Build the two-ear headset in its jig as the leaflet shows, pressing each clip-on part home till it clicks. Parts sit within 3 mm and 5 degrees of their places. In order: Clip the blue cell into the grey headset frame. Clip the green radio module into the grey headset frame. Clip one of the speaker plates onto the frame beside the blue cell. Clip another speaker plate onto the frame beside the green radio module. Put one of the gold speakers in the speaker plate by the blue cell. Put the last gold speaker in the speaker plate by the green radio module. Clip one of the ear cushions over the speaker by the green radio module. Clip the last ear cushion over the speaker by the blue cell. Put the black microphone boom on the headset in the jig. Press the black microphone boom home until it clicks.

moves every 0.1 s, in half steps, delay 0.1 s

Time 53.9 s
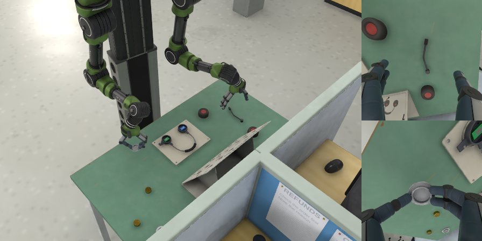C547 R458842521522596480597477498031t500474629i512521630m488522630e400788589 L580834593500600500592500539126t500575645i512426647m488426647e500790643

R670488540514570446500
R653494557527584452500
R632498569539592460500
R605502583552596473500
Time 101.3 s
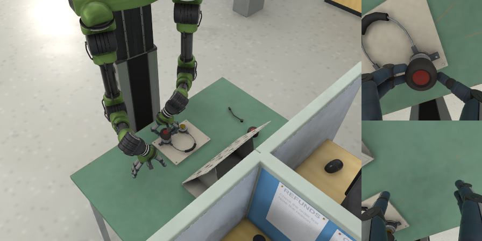C547 R469840487500600500407500464126t500425645i512574647m488574646e425813557 L486848546500600499403500478052t500535634i512466635m488466634e513814633

L501528496i500513496m500514495
L500524500497500500500
L499522502t500483494
L500520503
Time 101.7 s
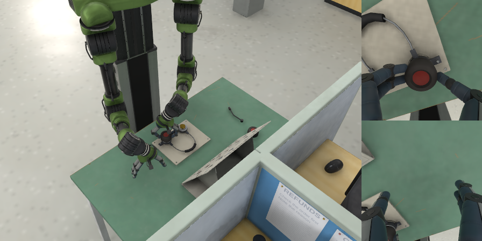C547 R469840487500600500407500464126t500425645i512574647m488574646e425813557 L487852545501600498403501478051t500534634i512467634m488466634e514814634

L500518503
L500520503
L499520502
L499520502
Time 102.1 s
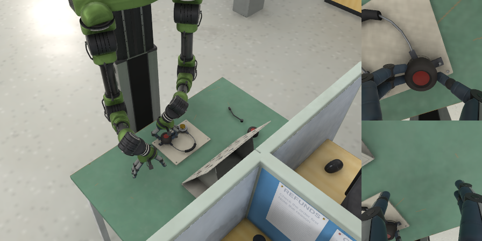C547 R469840487500600500407500464126t500425645i512574647m488574646e425813557 L487855545501600498403500478050t500534633i512467634m488466633e514814635

L500522503
L500520503
Lt500483494m500514498
hold
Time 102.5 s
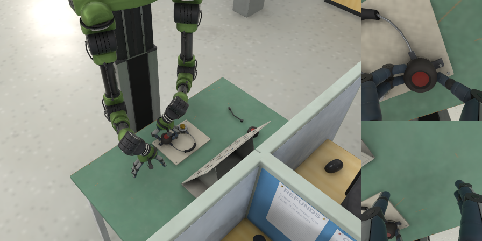C547 R469840487500600500407500464126t500425645i512574647m488574646e425813557 L487856545501600497403500478050t500533632i512466633m488465632e514814635

hold
L500508503t500492498i500507499m500507500
L500500503t500500501i500501500m500501500
R499498502 L500494503t500501502i500499502m500499502
L499490502t500502505i500498505m500498505
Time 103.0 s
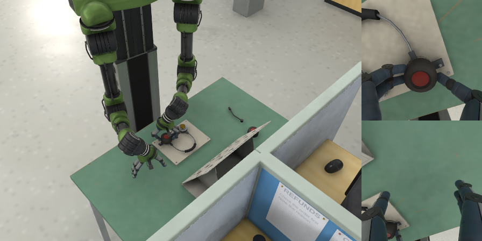C547 R469840487500600500407500464126t500425645i512574647m488574646e425813557 L487855545501600498403501478053t500535633i512465634m488464633e514814635

L499480502t500503506i500497506m500497506
L497470503t500504507i500496507m500496507
L503452505500498500500t500504504i500497504m500498504
L515440513500494500500t500504504i500497504m500497505
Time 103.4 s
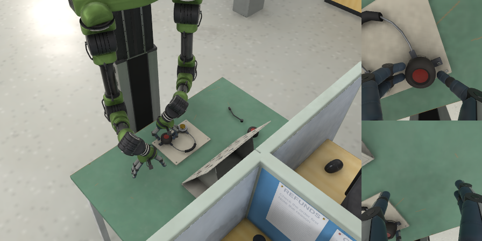C547 R469839487500600500407500464126t500425645i512574647m488574646e425813557 L487851545501600498403500477063t500540640i512460641m488459641e514814634

L553446536500480500500t500503502
L592462564500466500500t500502502m500499502
L625480584502450501500
L640490588502440501500
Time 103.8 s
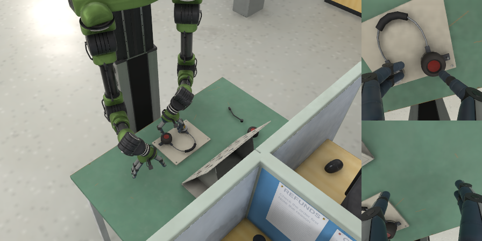C547 R469840487500600500407500464126t500425645i512574647m488574646e425813557 L499844553501600498407500463068t500543643i512458643m488457644e513814643

L647496584501430498500
L647498576501424498500
L648498569503420497500
L650500563501418498500
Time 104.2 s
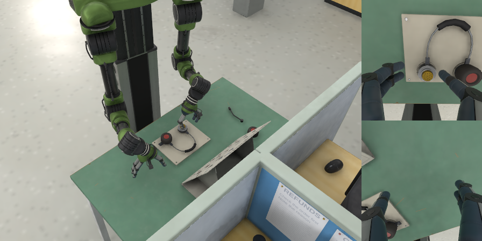C547 R469839487500600500407500464126t500425645i512574647m488574646e425813557 L523843565500600499430499429068t500543643i512458644m488457644e503811655

L656500557501416498500
L662502552501414498500
L668502542501416498500
L670502530503420497500
